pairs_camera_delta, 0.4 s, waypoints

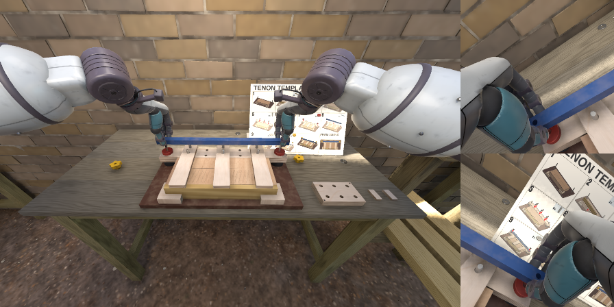R 187 -53 554, 0 80 60, 1 -60 80, 17, tips 21 39 153, 31 76 155, 6 77 154. L -239 -56 555, 0 80 60, -1 60 -80, 17, tips 22 -40 153, 31 -77 154, 6 -77 154. Camera 423, 0 -80 -60

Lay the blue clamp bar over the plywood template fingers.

R: position x=+0 y=+5 z=+5 rotation rx=+0.3 ry=+0.3 rz=+0.2 grip=-15 thumb thumb_x=+1 thumb_y=+24 thumb_z=-8 index index_x=-1 index_y=-17 index_z=-6 middle middle_x=+0 middle_y=-8 middle_z=-3 | L: position x=+0 y=+7 z=+5 rotation rx=+0.0 ry=-0.2 rz=-0.2 grip=-14 thumb thumb_x=+3 thumb_y=-26 thumb_z=-9 index index_x=-1 index_y=+17 index_z=-6 middle middle_x=+0 middle_y=+10 middle_z=-4
